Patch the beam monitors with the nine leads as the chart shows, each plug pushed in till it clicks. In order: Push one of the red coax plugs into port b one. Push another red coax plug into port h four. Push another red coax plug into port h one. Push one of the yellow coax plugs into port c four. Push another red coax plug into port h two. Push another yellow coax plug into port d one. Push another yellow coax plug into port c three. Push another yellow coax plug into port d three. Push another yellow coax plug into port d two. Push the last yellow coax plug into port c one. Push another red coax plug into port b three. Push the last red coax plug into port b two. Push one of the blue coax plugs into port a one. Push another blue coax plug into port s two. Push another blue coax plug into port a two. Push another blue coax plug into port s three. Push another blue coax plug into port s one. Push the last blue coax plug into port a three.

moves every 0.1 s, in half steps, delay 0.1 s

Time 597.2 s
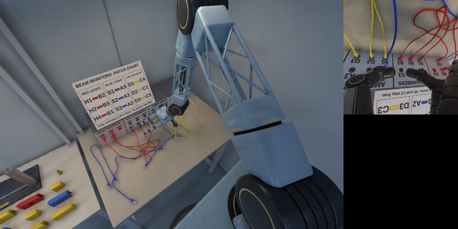C549 R475701414446581522447487416024t500475658i530625657m500523660r470618662e526532380

R481500434496444490500r500503497e557498514
R483502441497446492500r500503497e520498506
R487500448497448492500e462494487
R484502445497446492500e426492475
R480502438500440489500r500506495e418494469
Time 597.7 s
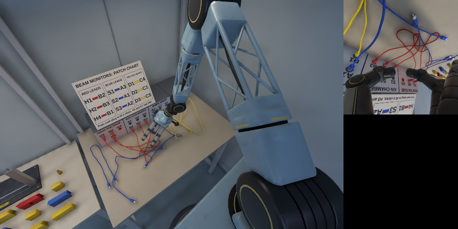C549 R471701400447585498485489402024t500475658i530625657m500523660r470616665e524530378

R483502432501434487500r500506495e411494465
R483502427504428487500e399494457
R477502415504422487500r500505496e392494447
R473502405507420487500r500505496e392492438
R474500401508422489500r500505496e398490433
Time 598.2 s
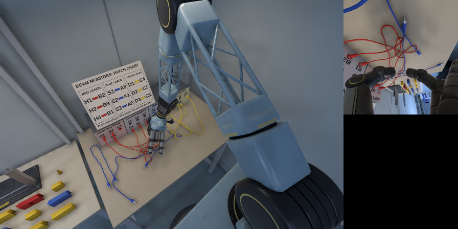C549 R466702378467590472549491414024t500475658i530625657m500523660r470621661e501528367

R477502404507432490500r500504496e409492435
R477504410507442493500e423492438
R480504429506460494500r500503497e443494452
R487504448504476496500r500505496e463496466
R496502473503488497500e480498483
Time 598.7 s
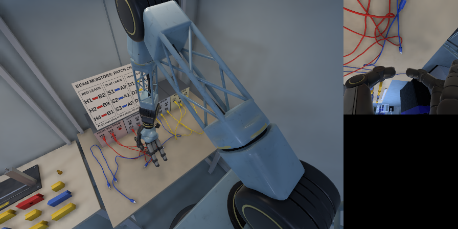C549 R461702358486593467581492442024t500475658i530625657m500523660r470622659e485526355

R499502490r500503497
hold
hold
hold
hold
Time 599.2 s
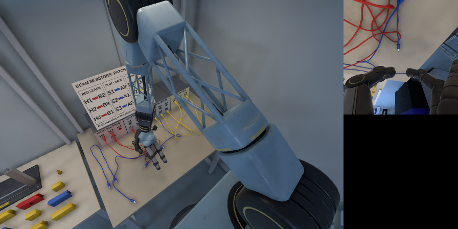C549 R461703357487594467582492444024t500475658i530625657m500523660r470625657e484526354

hold
R500514500496500501500
R497532500490500504500
R499560501482498507500
R500578503473498510500
R503590503468498513500
R501590504468500513500
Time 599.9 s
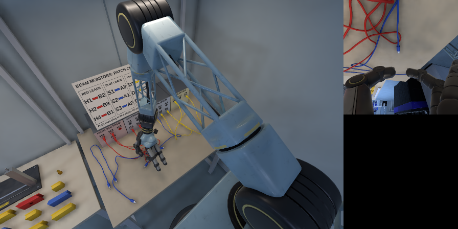C549 R461718357482586451584487447024t500475658i530625657m500523660r470625657e486546367

R501584501475500511500e529622559
R501574499482500507500e526598542
R501556499490502504500e519570527
R503540500e509546514
R501522501e503522506
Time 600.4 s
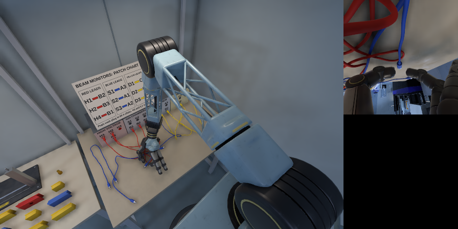C549 R461733357478576439584483449024t500475658i530625657m500523660r470625657e490569376

R501510499501500501500
Rt500499501
hold
hold
Rt500501501m500497500
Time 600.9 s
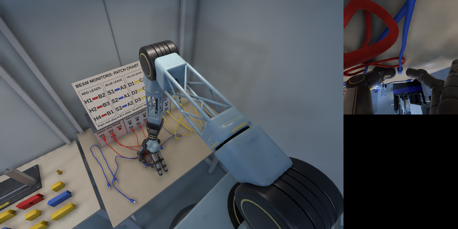C549 R461735357477577440585485449023t500476657i530625657m500523660r470625657e491569376

Rt500504501m500495500
Rm500495500
Rm500495500
Rt500503501m500495500
Rm500495500
Rt500503501m500495500
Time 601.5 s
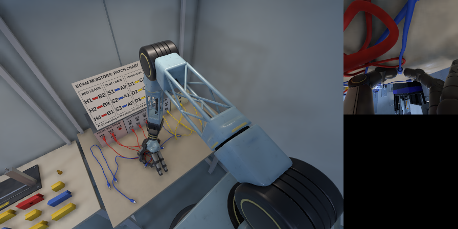C549 R461735357477577440584485449011t500481657i530625657m500515660r470625657e491569376

Rt500503501m500495500
Rt500499500m500499499
Rt500502499i500498502m500494497r500497503
Rt500503498i500496503m500493496r500494505
Rt500504499i500496504m500492497r500493506
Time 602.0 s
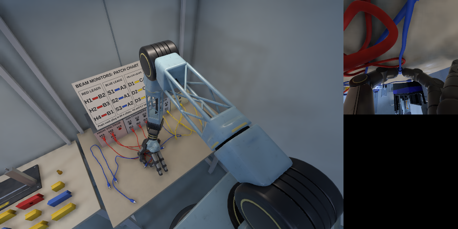C549 R461735357477577440584485449007t500482657i530624658m500512660r470624657e491569376

Ri500496503m500492496
Rt500505498i500494504m500491495r500495504
Ri500495504m500490495r500495504
Rt500506497i500494504m500489494
Ri500495504r500497502
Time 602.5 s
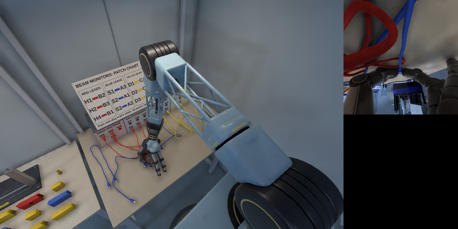C549 R461735357477577440584485449007t500482657i530615665m500512660r470614666e491569376

hold
R500502500t500507497i500495503m500487493r500498501
Rt500508496i500495503r500497502
Ri500495503m500486492r500496502
Rt500509495i500495504m500485491r500496503
hold
Rt500510495i500493504m500483490r500497502
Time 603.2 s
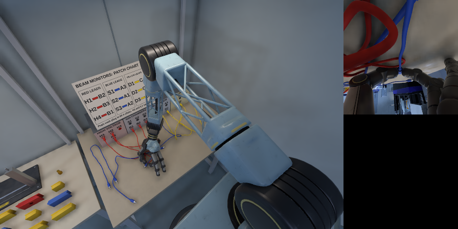C549 R461735357478576440584484449006t500482657i530613666m500512660r470609669e490569376

Ri500495503
Rt500511494i500495503m500482489
Ri500492505m500481488r500498501
hold
Rt500512493m500480487r500497501
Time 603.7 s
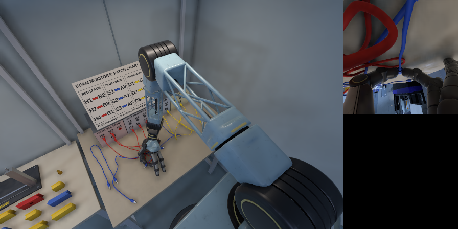C549 R461735357478576439584483449006t500482658i530611667m500512661r470605671e490569376

hold
Rt500513493i500492505m500479486r500497502
hold
Rt500514492i500492505m500477485r500497502
hold
